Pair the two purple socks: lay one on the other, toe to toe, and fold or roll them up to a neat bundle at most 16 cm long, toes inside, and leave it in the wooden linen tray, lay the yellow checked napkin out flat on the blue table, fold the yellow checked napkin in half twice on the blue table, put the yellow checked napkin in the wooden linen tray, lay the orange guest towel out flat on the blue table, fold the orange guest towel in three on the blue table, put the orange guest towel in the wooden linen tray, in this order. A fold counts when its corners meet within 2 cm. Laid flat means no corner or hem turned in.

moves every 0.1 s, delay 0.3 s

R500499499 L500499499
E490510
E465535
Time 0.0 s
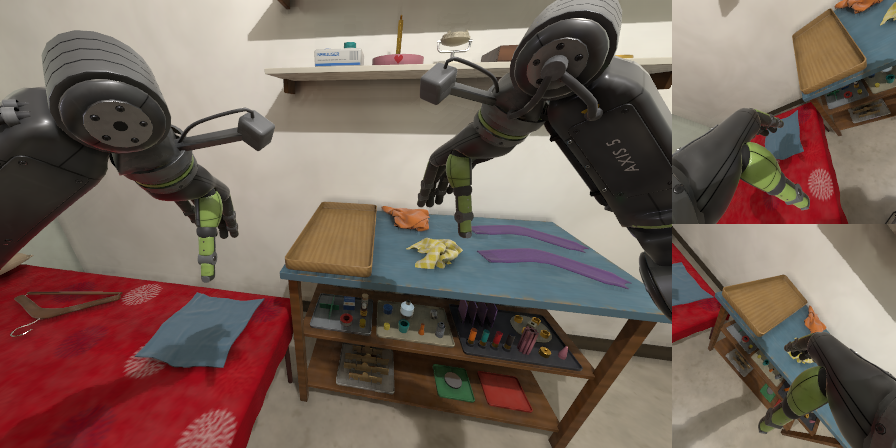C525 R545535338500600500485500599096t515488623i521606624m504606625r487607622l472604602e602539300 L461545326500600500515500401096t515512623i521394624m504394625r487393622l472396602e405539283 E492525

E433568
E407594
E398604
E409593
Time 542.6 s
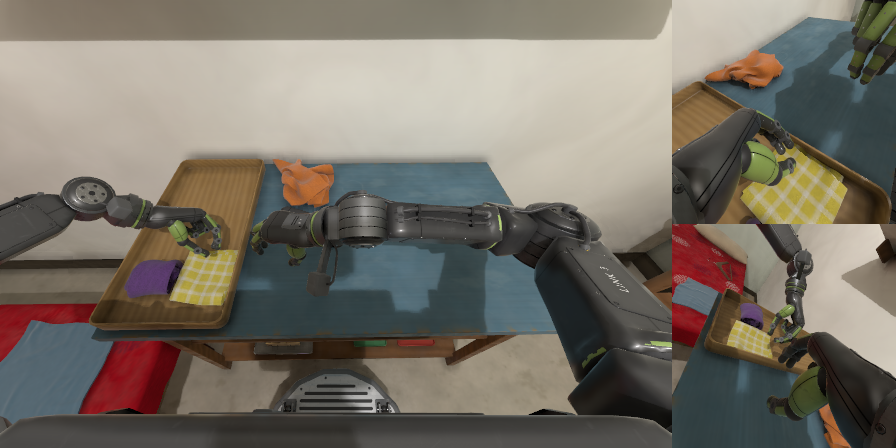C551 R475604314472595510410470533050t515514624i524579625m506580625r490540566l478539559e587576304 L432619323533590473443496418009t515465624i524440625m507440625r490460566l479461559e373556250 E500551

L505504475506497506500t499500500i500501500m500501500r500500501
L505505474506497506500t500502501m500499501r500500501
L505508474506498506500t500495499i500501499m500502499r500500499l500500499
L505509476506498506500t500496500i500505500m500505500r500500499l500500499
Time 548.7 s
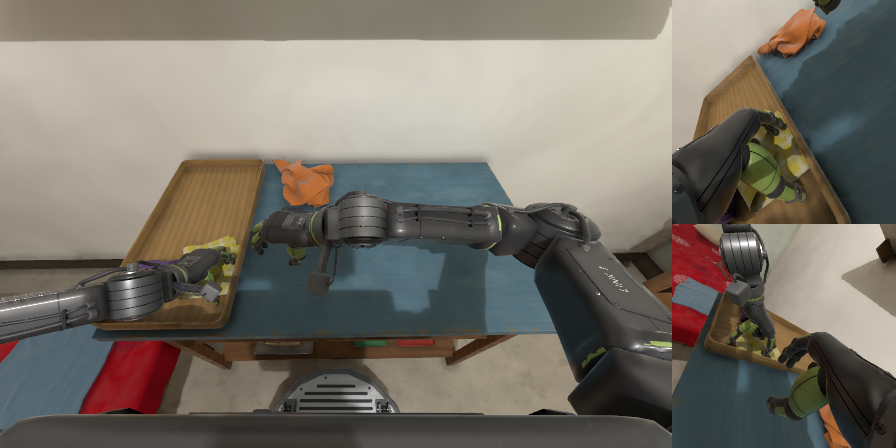C551 R475604314472595510410470533050t515514624i524579625m506580625r490540566l478539559e587576305 L436635315505600505493505400090t515506624i524401626m507401625r490460566l479461560e373556251 E500551

L501499502499500500500
hold
hold
hold
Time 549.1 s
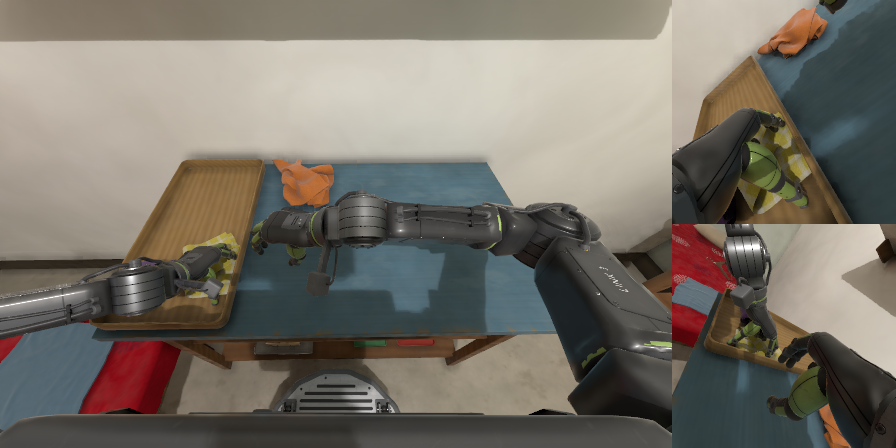C551 R475604314472595510410470533050t515514624i524579625m506580625r490540566l478539559e587576305 L437635317505600504493505400096t515511623i524394624m507395626r490460566l479461560e373556252 E500551

hold
L500499498t501498501i500505502m500501500
L499499496t501493502i499508502m500503500r500500498l500500498
L500499495t500496501i500505501m500504500r500501500l501500500
L501499496t500494501i500504500m500504500
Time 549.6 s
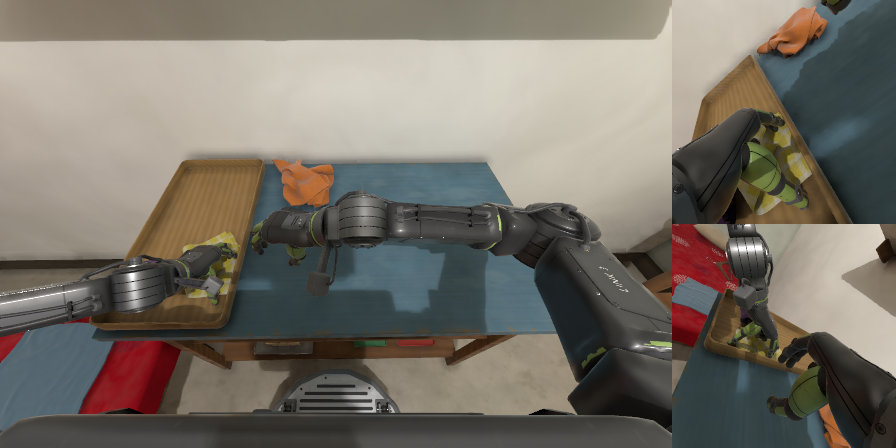C551 R475604314472595510410470533050t515514624i524579625m506580625r490540566l478539559e587576304 L436635317505600504493505400096t515511623i524395624m507395626r490460566l479461560e373556252 E500551

L501499496i500502499m500504500r500500501l500500501
L500499495501500500500t500497500i500504500m500505500
L500499495i500504500m500505500
L500498495t500494500i500505500m500505500
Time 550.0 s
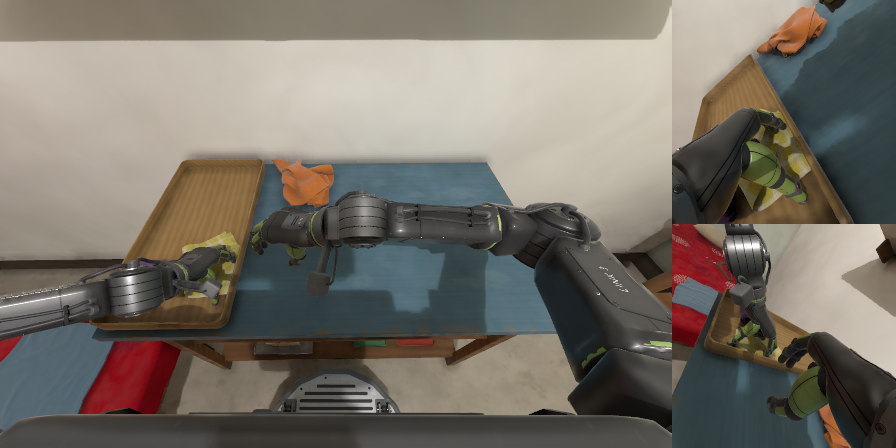C551 R475604314472595510410470533050t515514624i524579625m506580625r490540566l478539559e587576304 L436635315505600504493505400088t515504625i524403625m507400625r490460566l479461560e373556251 E500551

L501498495501500500500t500493499i500504500m500505500
L501499495t500493499i500504500m500505500
L501499495t500498499i500505500m500505500
L500499495501501501500t500496500m500505500
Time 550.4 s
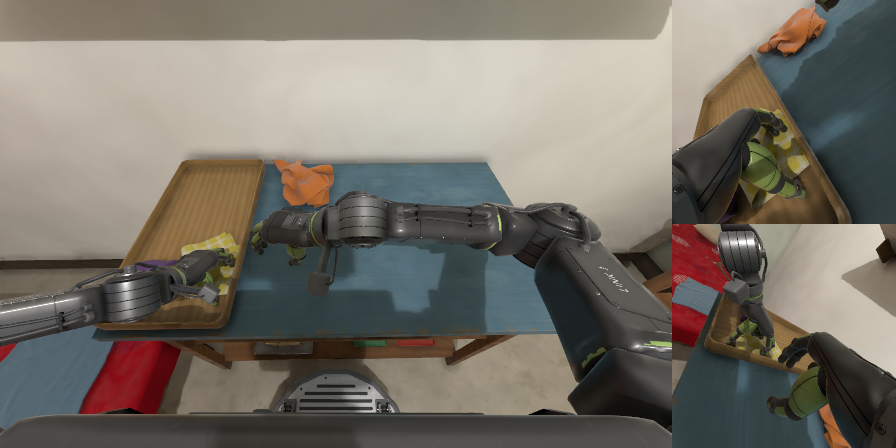C551 R475604314472595510410470533050t515514624i524579625m506580625r490540566l478539559e587576305 L436635313505600506493506400076t515498625i524408625m507406625r490460566l478461560e373556249 E500551

L500499495t500496500i500504500m500505500
L500499495501500500500t500495500i500505500m500510500
L501499495502500500500t500496500m500505500
L501498495t500496500i500505500m500505500
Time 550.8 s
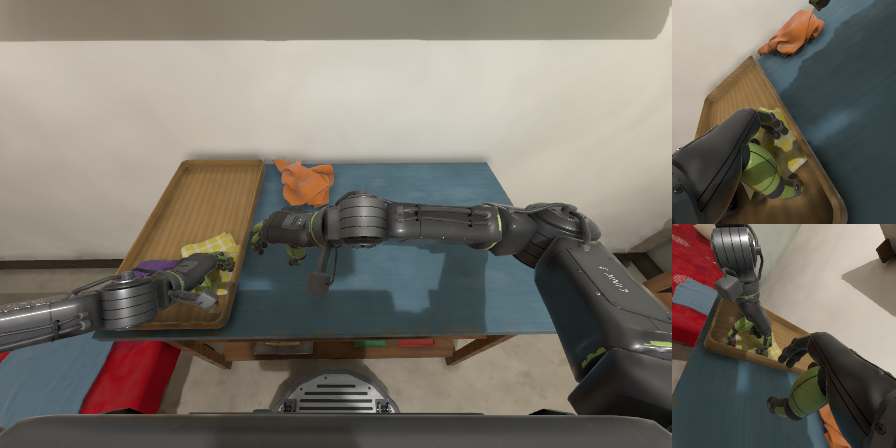C551 R475604314472595510410470533050t515514624i524579625m506580625r490540566l478539559e587576305 L436635311504600507492507401064t515493624i524414625m507413625r490460566l478461560e372555248 E500551

L501498496501500500500t500496500i500504500m500503500
Lt500499500i500501500m500501500
Lt500493500i500503500m500504499r500500499l501500499
Lt500498500i500501500m500501500r499500500l501500500
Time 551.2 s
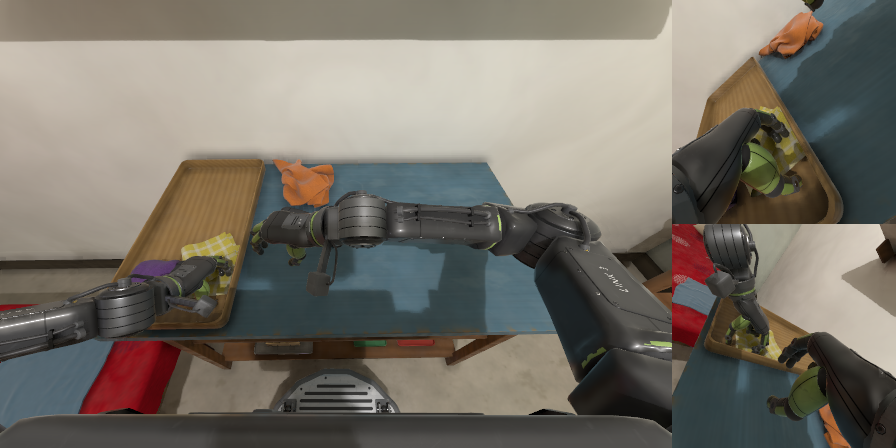C551 R475604314472595510410470533050t515514624i524579625m506580625r490540566l478539559e587576305 L436634310505600509492509401054t515488624i523419625m507419626r490460566l478461560e372555246 E500551

Lt500495500i500503500m500503500r500500499l500500499
L500495500t500501500i501500500m500499500r500500501l500500501
L500491500i500499500
L500488500i500499500
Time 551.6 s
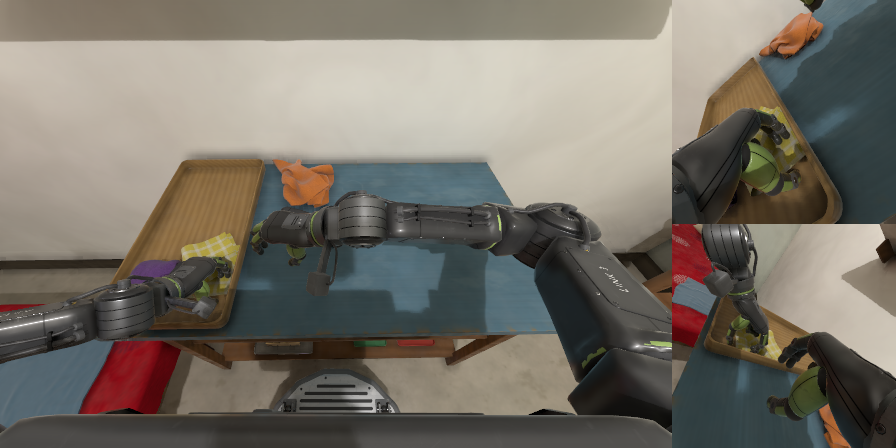C551 R475604314472595510410470533050t515514624i524579625m506580625r490540566l478539559e587576305 L436634310505600509492509401047t515484624i524421626m507422625r490460565l479461559e372555246 E500551

L500486500
L499485500l500500499
L497485501
L493484503498504499500
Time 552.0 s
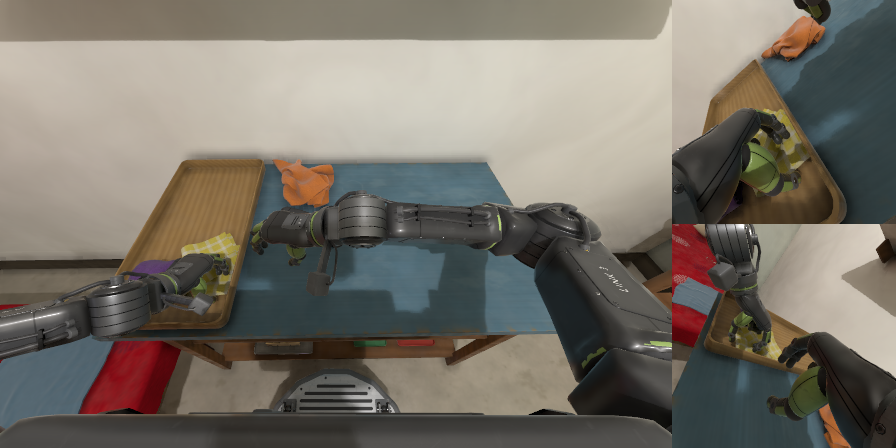C551 R475604314472595510410470533050t515514624i524579625m506580625r490540566l478539559e587576305 L435629310505600509492509401050t515485624i524421625m507421625r490460567l479461560e372554244 E500551

L489484504497508497500
L481482507497510497500
L475481509497510497500
L470481512497509497500
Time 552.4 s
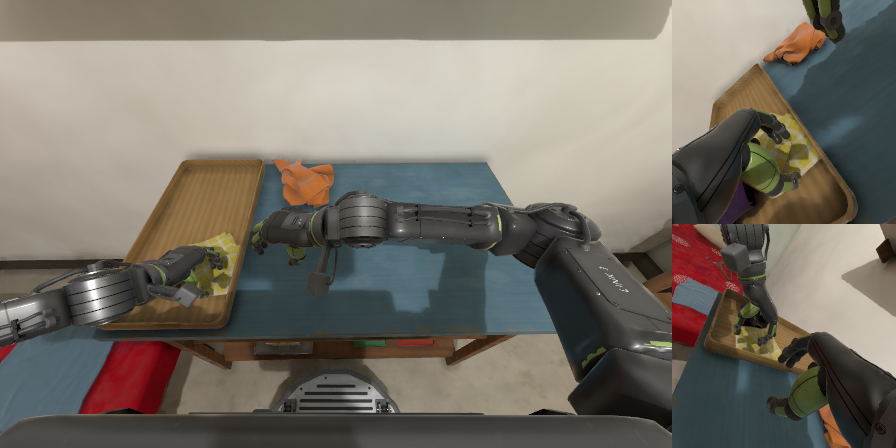C551 R475604314472595510410470533050t515514624i524579625m506580625r490540566l478539559e587576304 L432624311507600506487507401050t515485624i524421625m507421625r490460566l478461559e371551237 E500551

L467481513497509497500
L468482513497510497500e500501493
L470484512497510497500
L475486509497511497500
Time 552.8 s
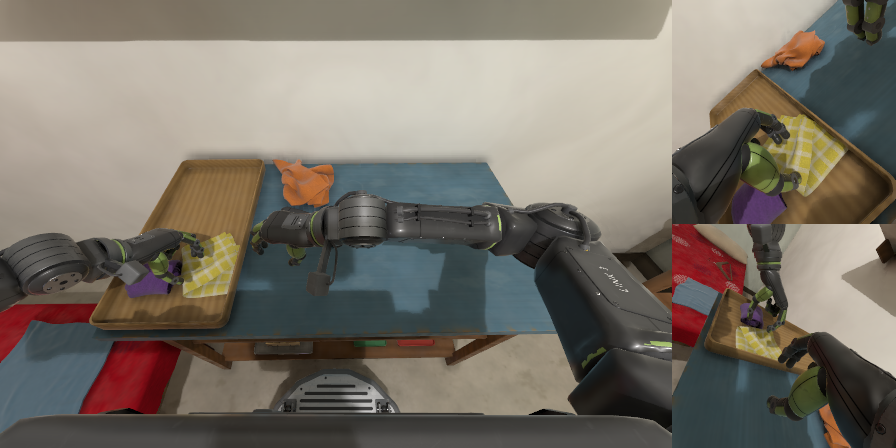C551 R475604314472595511410470533050t515514624i524579625m506580625r490540566l478539559e587576305 L418615317512599499472503404050t515485624i524421625m507421625r490460566l478461559e371548230 E500551

L481488507497510497500
L490493504498506498500
hold
hold
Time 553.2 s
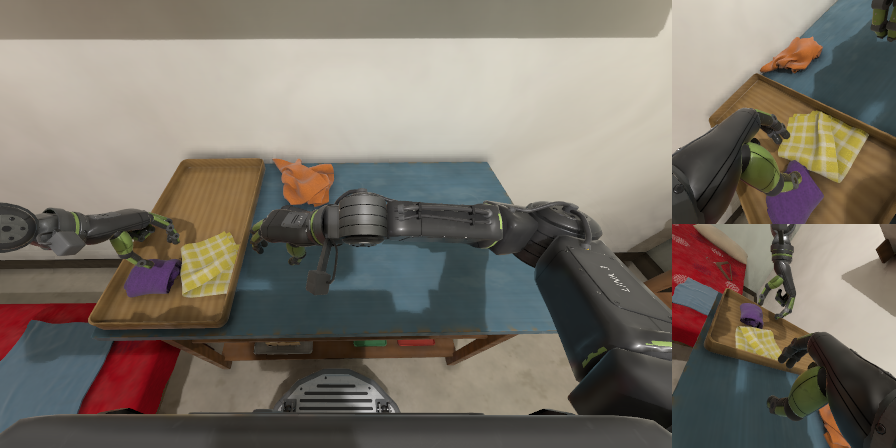C551 R475603314472595511410470533050t515514624i524579625m506580625r490540566l478539559e587575305 L408610321516599494460500408050t515485624i524421625m507421625r490460566l478461559e371548231 E500551

hold
hold
hold
L502499499
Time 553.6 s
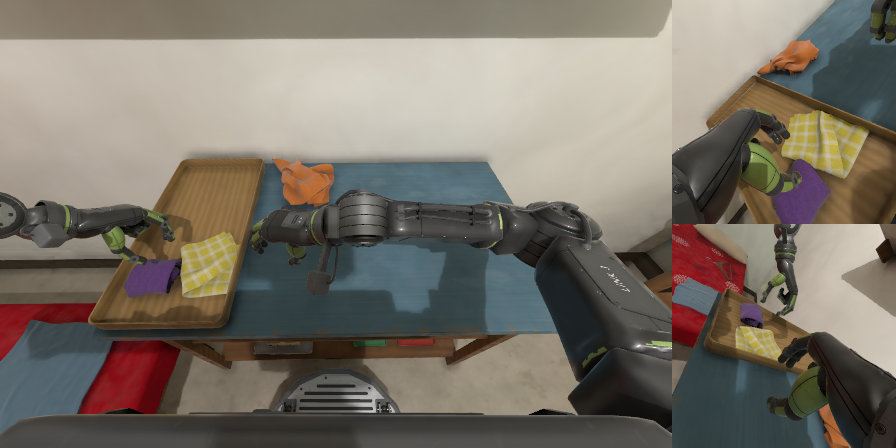C551 R475604314472595511410470533050t515514624i524579625m506580625r490540566l478539559e587575305 L407609321516598493458500409050t515485624i524421625m507421625r490460566l478461559e371549232 E500551

hold
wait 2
L505502508502495501500t500504500i500496500m500496500
L510506518503490503500t500506500i500494500m500494500
L515508526503488504500t500507500i500493500m500493500
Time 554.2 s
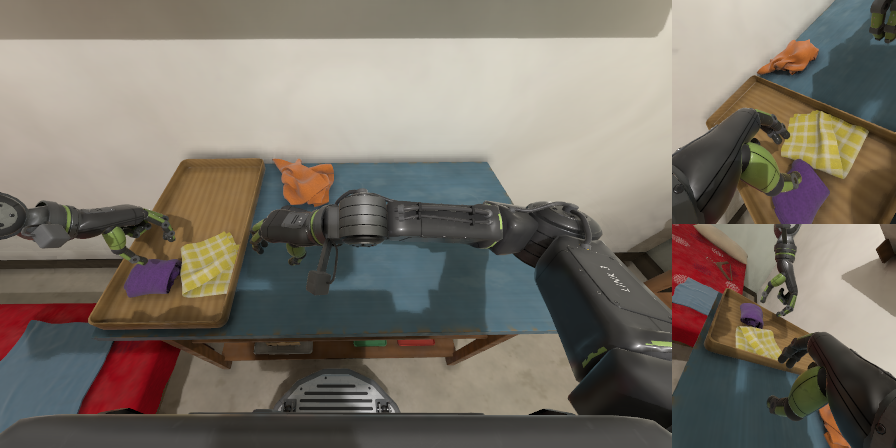C551 R475604314472595511410470533050t515514624i524579625m506580625r490540566l478539559e587575305 L408610321516598493459500409050t515485624i524421625m507421625r490460566l478461559e371549232 E500551

L518509532504488504500t500505500
L519511536504488503500t500507500i500494500m500494500e504504537
L519513537504487503500i500495500m500495500
L519513537504487504500t500507500i500493500m500493500
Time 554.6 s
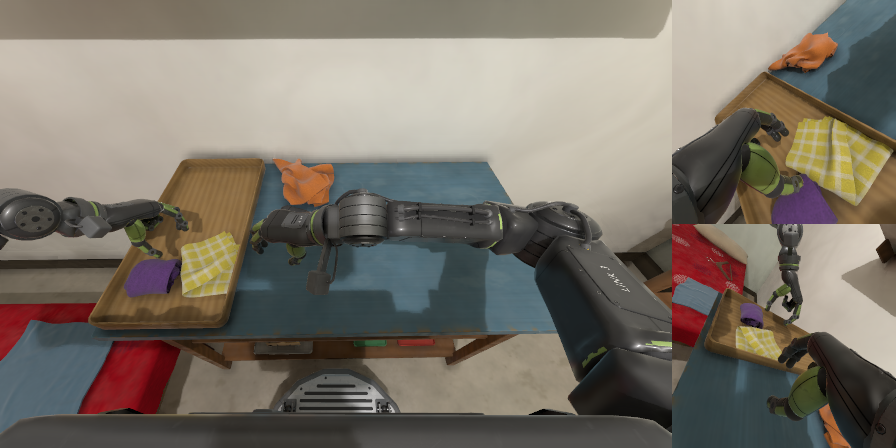C551 R475604314472595511410470533050t515514624i524579625m506580625r490540566l478539559e587575305 L414614334512599500475503403064t515493625i524413626m507413625r490460566l478461559e371550241 E500551

L518514536504488504500t500506500i500495500m500494500e512509542
L517512533504488504500t500507500i500493500m500493500
L515511528504487504500t500506500i500495500m500494500
L512512520503487504500t500507500i500495500m500493500
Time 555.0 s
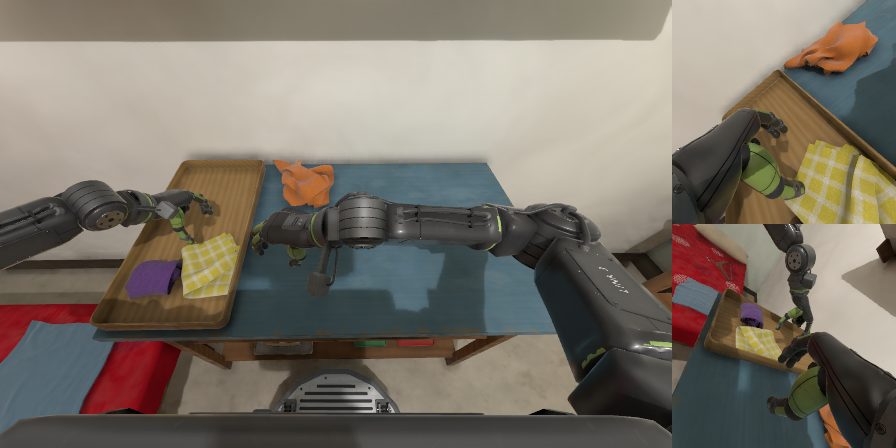C551 R475605314472595510410470533050t515514624i524579625m506580625r490540566l478539559e587576304 L420621348507600506491506401079t515500625i524406626m507406625r490460566l478461559e375554259 E500551

L509511515504488504500i500496500
L506510509
L504510503501497501500
L503510501
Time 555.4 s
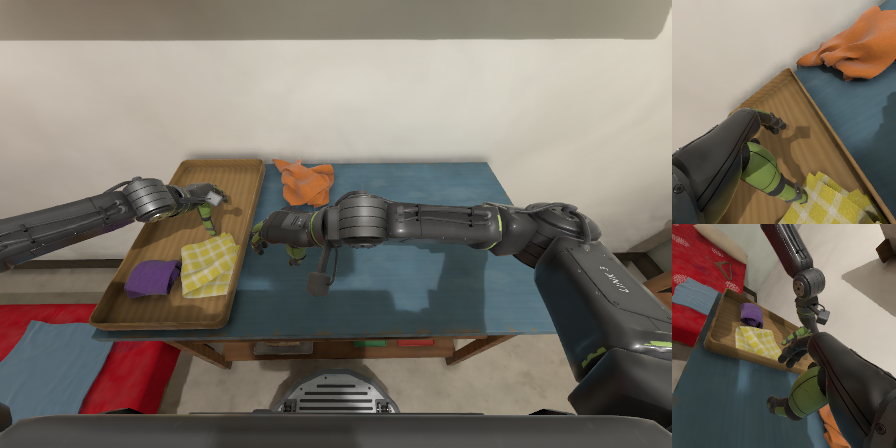C551 R475604314472595510410470533050t515514624i524579625m506580625r490540566l478539559e587576304 L425626359500599511509511401095t515508624i524399626m507398625r490460566l478461559e381559271 E500551

L503510501
L503508501
L502506501
L501504500
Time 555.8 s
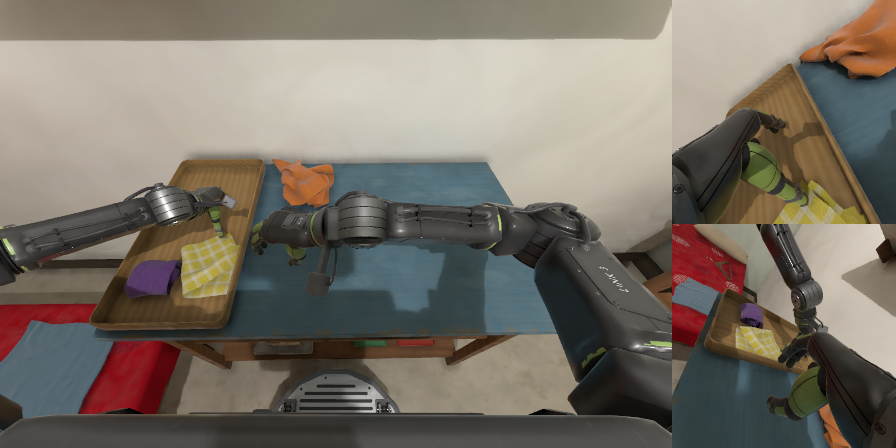C551 R475604314472595511410470533050t515514624i524579625m506580625r490540566l478539559e587576304 L426631360499599512511512401096t515509624i524398625m507397625r490460566l478461559e383562273 E500551

L501503499
L501502499
L501501499
L503500498
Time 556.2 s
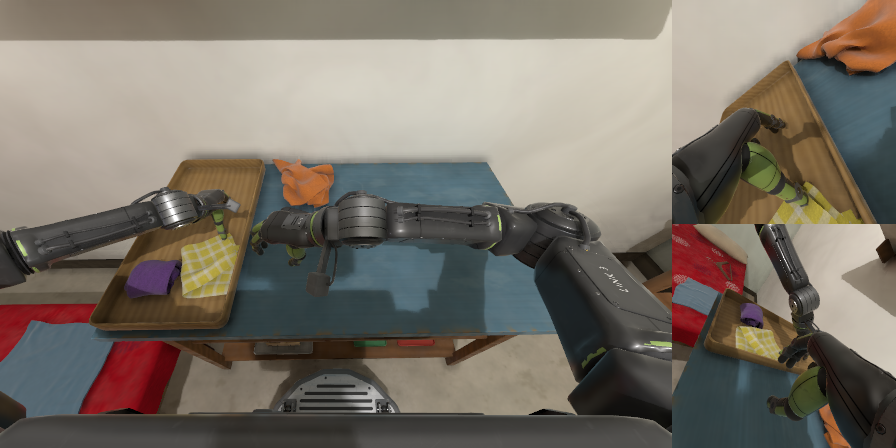C551 R475604314472595510410470533050t515514624i524579625m506580625r490540566l478539559e587576304 L426633360499599512511512401096t515509624i524398625m507397625r490460566l478461559e383563274 E500551

L505500498
L507500497
L508499497t502499500
L508499497
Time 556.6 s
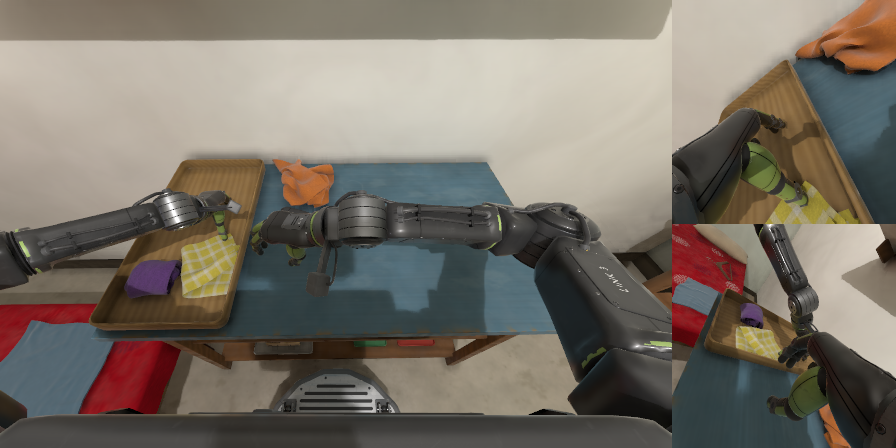C551 R475604314472595511410470533050t515514624i524579625m506580625r490540566l478539559e587576304 L428634360499599512511512401096t514509624i524398625m507397625r490460566l478461559e384563275 E500551

L508500497
L508499496
L509499495t502500500
L508499495e501498502
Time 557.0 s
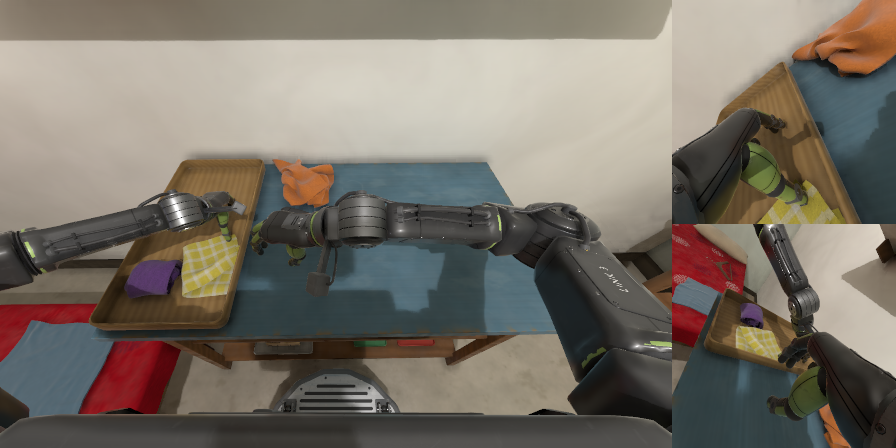C551 R475604314472595510410470533050t515514624i524579625m506580625r490540566l478539559e587576304 L430634359499599512511512401095t514508624i524398625m507397625r490460566l478461559e384564275 E500551

L507499495
L506499495t502501500
L505500496
L503499497t501501499
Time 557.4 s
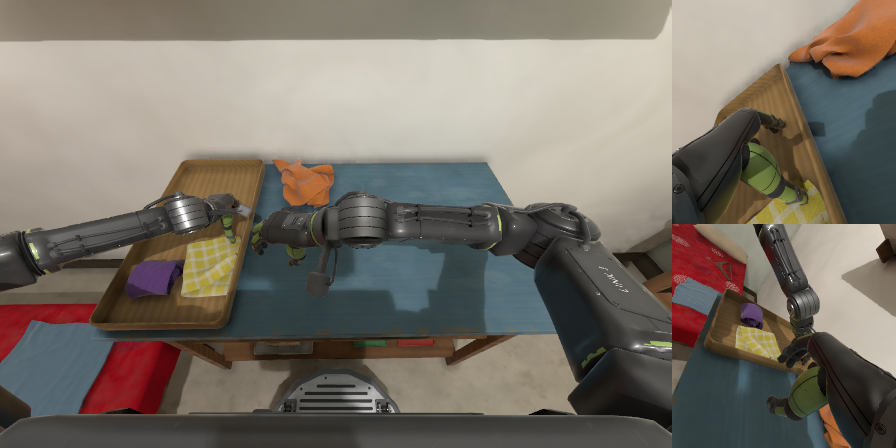C551 R475605314472595510410470533050t515514624i524579625m506580625r490540566l478539559e586576304 L434634357499599512511512401095t516508624i524398625m507397625r490460566l478461559e385564276 E500551

Lt501500499
Lt501499500
Lt500497501
Lt500496501
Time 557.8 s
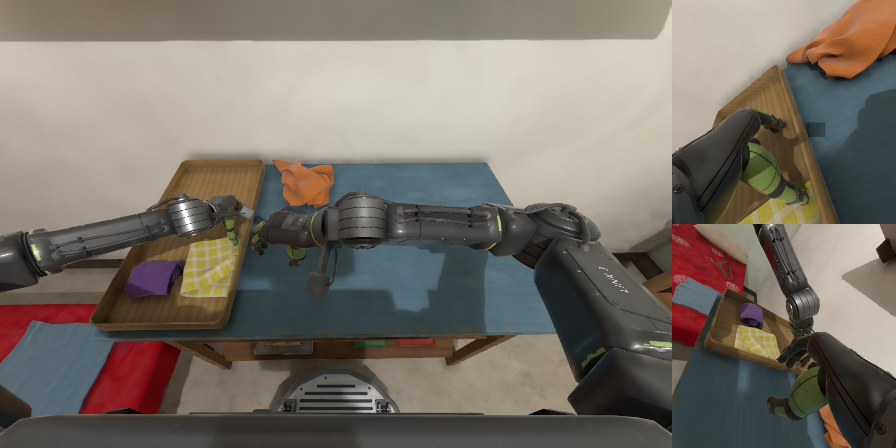C551 R475605314472595510410470533050t515514624i524579625m506580625r490540566l478539559e586576304 L435634357499599512511512401096t516508623i524398625m507397625r490460566l478461559e385564276 E500551

hold
hold
L500499500
Lt499499500
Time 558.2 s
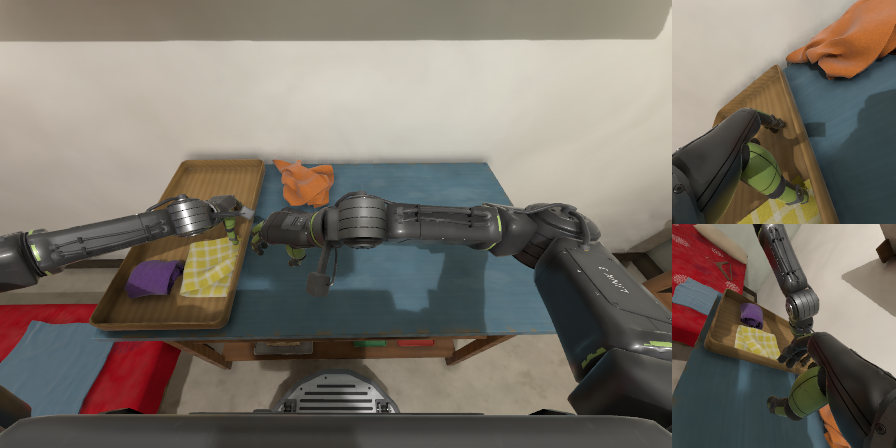C551 R475604314472595510410470533050t515514624i524579625m506580625r490540566l478539559e586576304 L434634357499599512511512401092t516505624i524398625m507397625r490460566l478461559e385564276 E500551

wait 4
L501494500
L501489500
L500486500t500502500
L500486499500501499500t500501501i500503500m500503500
L499486500498505496500t500501501
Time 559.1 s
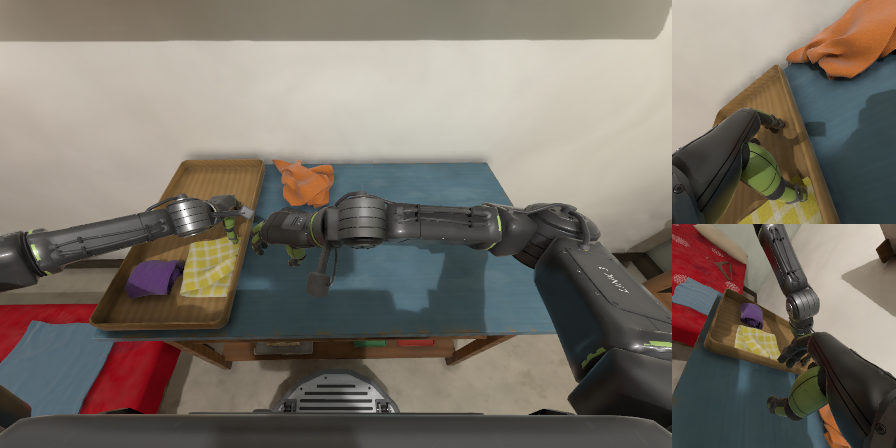C551 R475605314472595510410470533050t515514624i524579625m506580625r490540566l478539559e587576304 L434633357499599512511512401092t515504624i524398625m507397625r490460566l478461559e384563276 E500551

L497487501496509493500t500497500i500503499m500505500
L495488502496511492500t500497500i500499500m500501500r500500499
L494488501496511491500t500492501i500502501m500503500r500500498l500499499
L494488501496511490500t499500500i500502500m500501500r500500499l501500500
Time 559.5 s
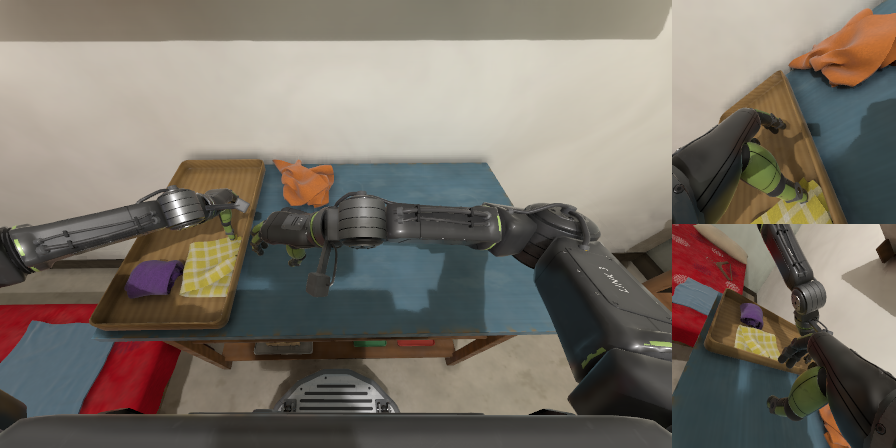C551 R475604314472595510410470533050t515514624i524579625m506580625r490540566l478539559e586576304 L433627357506599509505509400089t515505625i524401625m507401625r490460566l478461559e382560273 E500551

L494489501495511491500t500495501i500506500m500504500r500500499l501500499
L494491501495511491500t500500499i500501499m500505500r500500501l500500501
L494491501496511491500t500499499i500503499m500505500l500500501
L494492501494510490500t500500499i500504500m500505500
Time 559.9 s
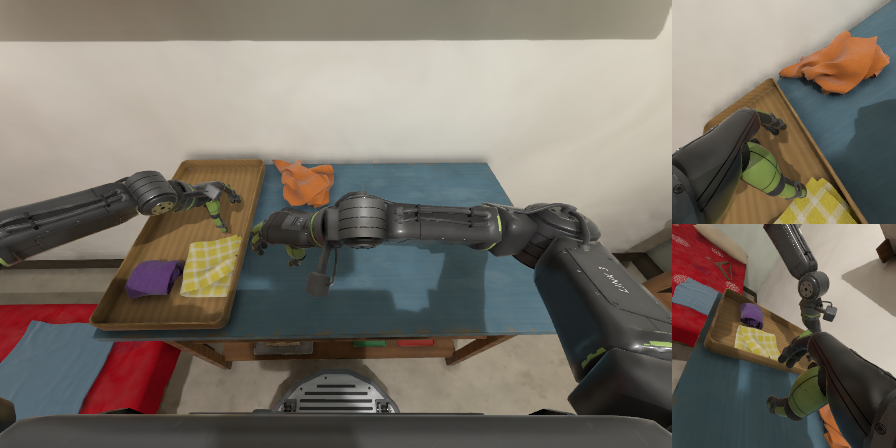C551 R475604314472595511410470533050t515514624i524579625m506580625r490540566l478539559e587576304 L431623358520598500489502401082t515501625i524404626m507403625r490460565l479461559e380556271 E500551

L495493500492510489500t500497499i500506500m500505500
L496493499491511489500t500495500i500505500
L496492499491511489500t500495500i500505500m500504500
L496493499491511489500i500502500m500502500
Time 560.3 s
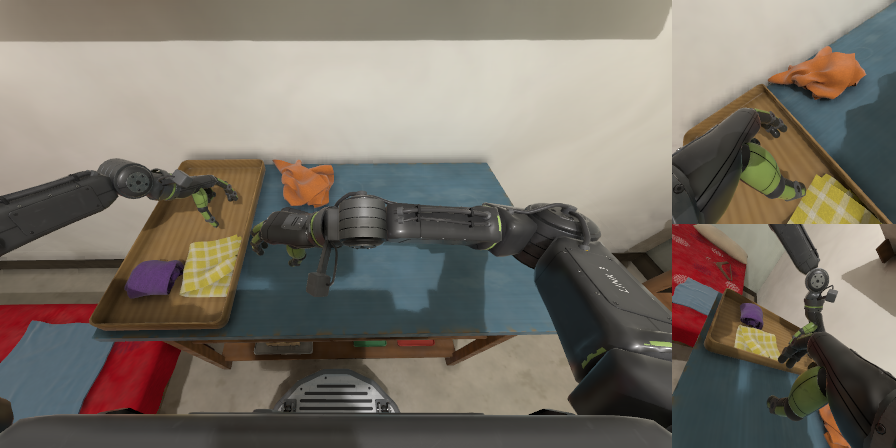C551 R475604314472595511410470533050t515514624i524579625m506580625r490540566l478539559e587576304 L429620358531594490476497403076t515499624i524408625m507409625r490460566l479461560e381557272 E500551

L496494499491511488500t500491500i500504500m500504500r500500498l500500498
L497494499491510489500t500498500i500501500m500501500r500499500l501500500
L497495499491510489500t500493500i500505500m500504500r500500499l500500499
L496495499491510489500t500498500m500504500r500500501l500500501
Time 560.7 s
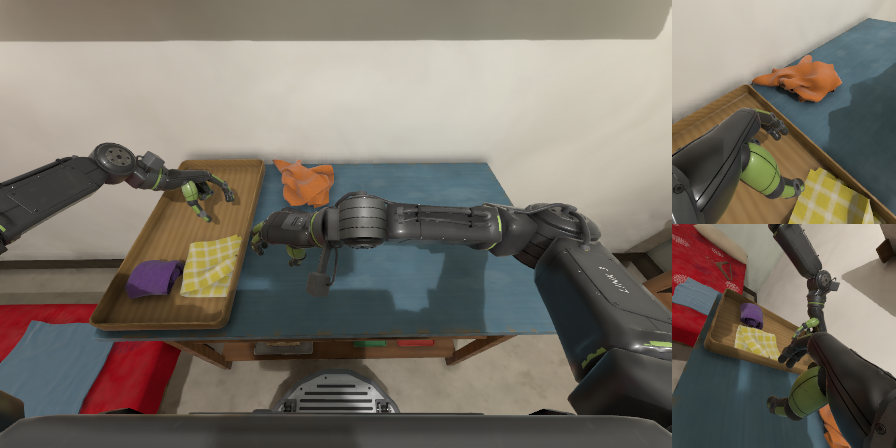C551 R475604314472595511410470533050t515514624i524579625m506580625r490540566l478539559e587576304 L427617357545584469457490410064t515493624i524414625m507414625r490460566l479461559e385561278 E500551

L497496499491510489500t500495500i500503500m500503500r500500499
L498497500492510490500t500498500i500503500m500504500r500500501
L499498499493508493500t500494500i500503500r500499500
L501497498496505496500t500499500i500501500m500501500r500500501
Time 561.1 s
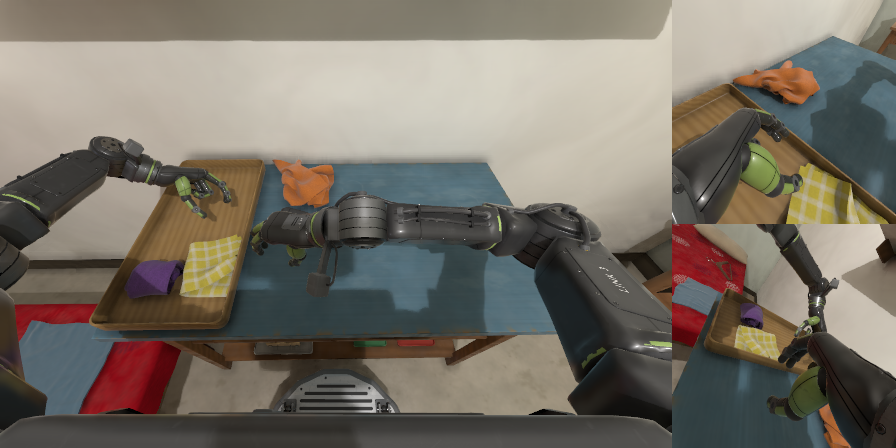C551 R475604314472595511410470533050t515514624i524579625m506580625r490540566l478539559e587576304 L425615357552572454444487418055t515488624i524418625m507418625r490460566l479461559e396565289 E500551

Lt500492499i500504500m500504499r500500499l500500499e519501512
Lt500502500i500501500m500501500r500501500l501500500
Lm500500501
Li500498500r500500501
